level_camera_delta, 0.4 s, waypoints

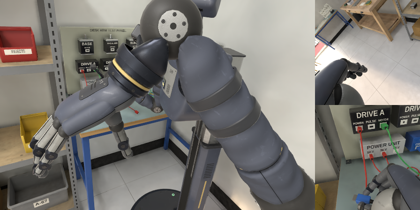R -358 527 1119, -65 76 -6, -8 0 100, 5, tips 16 32 124, 16 59 126, 7 45 63, -10 43 56, -22 42 51. L -87 224 248, 0 100 0, 97 0 22, 96, tips 15 12 123, 21 -106 124, 4 -106 125, -13 -107 122, -28 -104 102. Base. Camera 666, 4 46 89, 100 -9 0

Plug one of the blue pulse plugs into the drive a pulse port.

R495471539500535498495t501511497i502488496m500500500r500500500l501499501 L500501500500500500500 B500500500
